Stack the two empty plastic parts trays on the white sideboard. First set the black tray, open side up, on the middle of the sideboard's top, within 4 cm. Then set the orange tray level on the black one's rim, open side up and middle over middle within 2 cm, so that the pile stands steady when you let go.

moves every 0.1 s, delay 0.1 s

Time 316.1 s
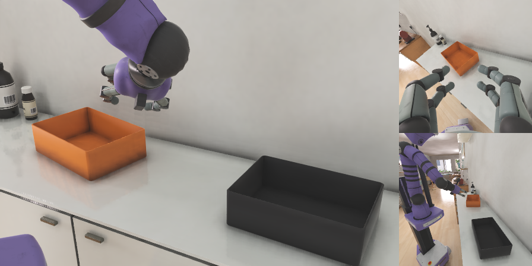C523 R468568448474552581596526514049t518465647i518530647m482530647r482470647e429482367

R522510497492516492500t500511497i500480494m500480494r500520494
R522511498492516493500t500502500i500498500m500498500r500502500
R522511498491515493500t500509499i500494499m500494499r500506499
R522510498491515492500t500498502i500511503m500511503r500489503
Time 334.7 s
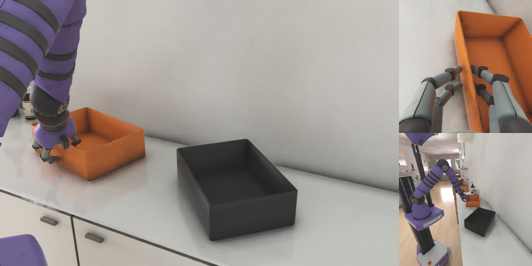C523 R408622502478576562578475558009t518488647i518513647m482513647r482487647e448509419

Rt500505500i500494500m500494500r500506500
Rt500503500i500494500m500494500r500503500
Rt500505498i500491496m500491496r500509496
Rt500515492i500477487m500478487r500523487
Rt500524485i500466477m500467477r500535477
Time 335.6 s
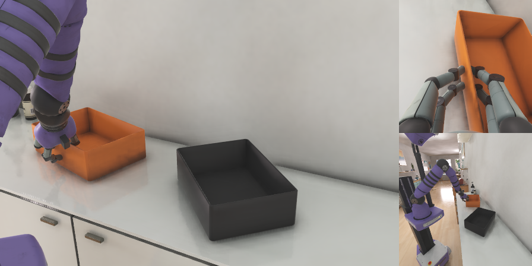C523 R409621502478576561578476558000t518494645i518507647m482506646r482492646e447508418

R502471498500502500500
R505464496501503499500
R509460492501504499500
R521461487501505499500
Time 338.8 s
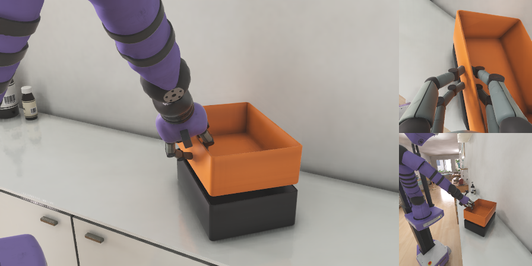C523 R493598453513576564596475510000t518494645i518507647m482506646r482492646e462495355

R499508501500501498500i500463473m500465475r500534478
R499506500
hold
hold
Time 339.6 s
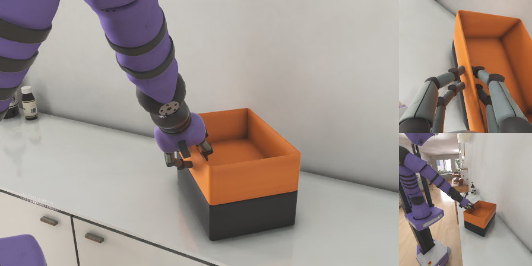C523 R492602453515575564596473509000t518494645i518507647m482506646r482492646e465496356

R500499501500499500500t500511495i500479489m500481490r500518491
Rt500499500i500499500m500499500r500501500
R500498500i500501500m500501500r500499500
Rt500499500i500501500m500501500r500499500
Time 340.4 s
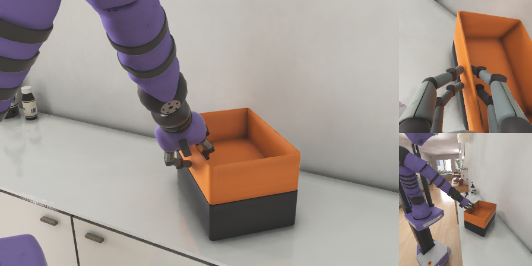C523 R492602453515575564596473510005t518490645i518511647m482510646r482489646e465496356

R500498498t500484501i500517500m500517500r500485501
R501494497i500511500
R502488495
R502483493i500501500
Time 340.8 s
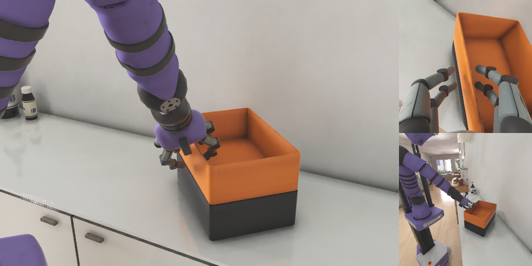C523 R493600452515575564596473510039t518473646i518527646m482527646r482474647e464496355

R502479491
R503475489r500499500
R504470487
R504466485
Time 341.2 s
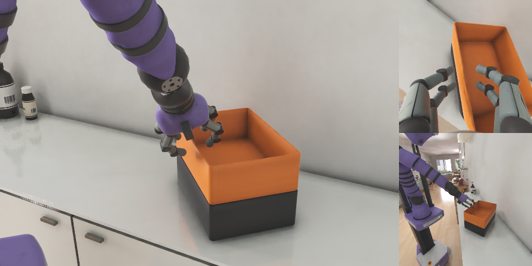C523 R494590448515575564596473510040t518472646i518528646m482528646r482472647e456492350

R504465485
R504468486
R504472488
R503476490
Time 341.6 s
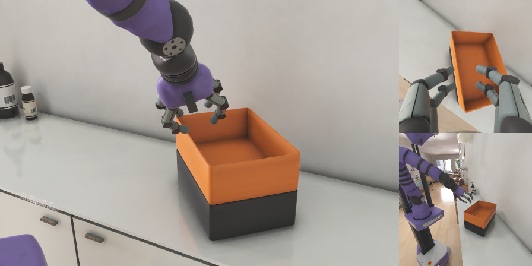C523 R496575442515575564596472510040t518472646i518528646m482528646r482472647e443487345

R502482493
R502487495
R501492497
hold
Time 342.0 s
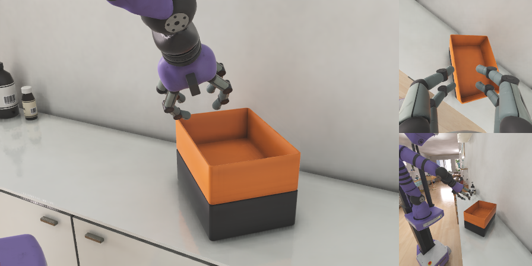C523 R497568439515575564596472510040t518472646i518528646m482528646r482472647e437486342

hold
hold
hold
hold
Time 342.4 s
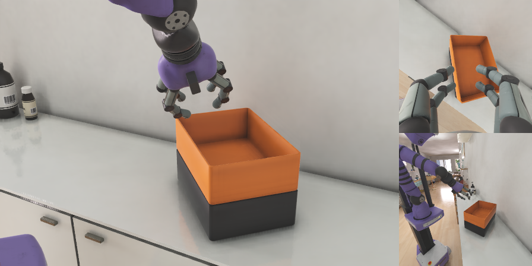C523 R497568438515575564596473510040t518472646i518528646m482528646r482472647e436486342

hold
hold
hold
hold
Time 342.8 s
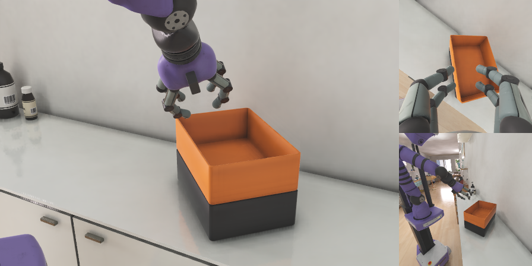C523 R497568438515575564596473510040t518472646i518528646m482528646r482472647e437486342

hold
hold
hold
hold
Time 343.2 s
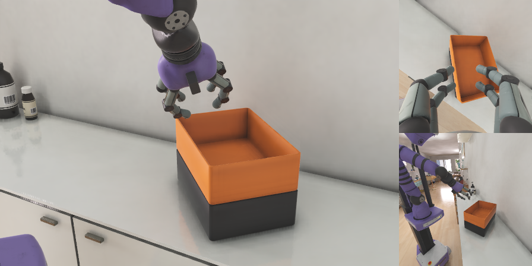C523 R497568438515575564596473510040t518472646i518528646m482528646r482472647e437486342

done
